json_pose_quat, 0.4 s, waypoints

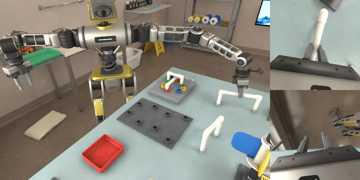R 285 -416 232, 0 0 -100, -83 56 0, 44. L 348 721 91, 7 16 -98, 90 -44 0, 19. Base. Camera 1105 84 690, -83 5 -55, 10 99 -4
{"right": {"position": [0.285, -0.416, 0.232], "rotation": [0.001, 0.468, -0.884, 0.001], "gripper": 0.044}, "left": {"position": [0.348, 0.721, 0.091], "rotation": [0.047, -0.845, -0.527, -0.073], "gripper": 0.019}, "base": [0.000, 0.000, 0.000]}

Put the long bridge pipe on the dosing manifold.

{"right": {"position": [0.284, -0.416, 0.232]}, "left": {"position": [0.339, 0.708, 0.133], "rotation": [0.045, -0.859, -0.505, -0.075], "gripper": 0.000}}
